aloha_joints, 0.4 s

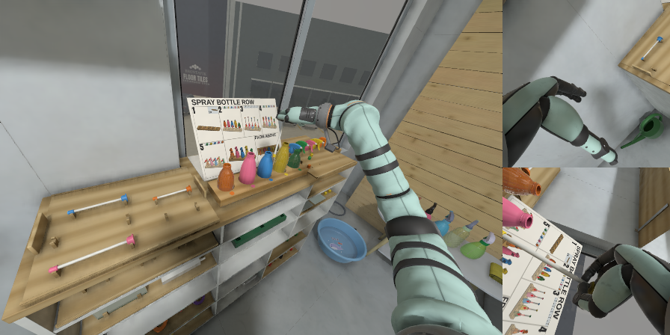R joints 41 75 18 97 108 -63 -56, 617 -421 266, 89 -17 -41, 28 93 23, 0, tips 15 31 90, 16 45 92, 6 37 56. L joints 34 112 34 103 149 -122 74, 410 372 335, 0 0 -100, -100 0 0, 81, tips 13 10 103, 18 -89 104, 3 -90 105. Torso joints 131. Base. Head -31 19. Camera 225 -49 415, 68 -49 -55, -50 -85 15
[0.594, 1.954, 0.592, 1.804, 2.609, -2.133, 1.293, 1.00, 0.013, 0.010, 0.103, 0.018, -0.089, 0.104, 0.003, -0.090, 0.105, 0.720, 1.314, 0.314, 1.696, 1.886, -1.105, -0.975, 0.00, 0.015, 0.031, 0.090, 0.016, 0.045, 0.092, 0.006, 0.037, 0.056, 0.131, 0.000, 0.000, 0.000, -0.548, 0.337]

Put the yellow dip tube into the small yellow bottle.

[0.595, 1.954, 0.592, 1.804, 2.610, -2.135, 1.294, 1.00, 0.013, 0.010, 0.103, 0.018, -0.089, 0.104, 0.003, -0.090, 0.105, 0.999, 1.266, 0.264, 1.246, 2.121, -1.345, -1.526, 0.00, 0.015, 0.034, 0.090, 0.017, 0.041, 0.090, 0.005, 0.037, 0.056, 0.131, 0.000, 0.000, 0.000, -0.548, 0.337]
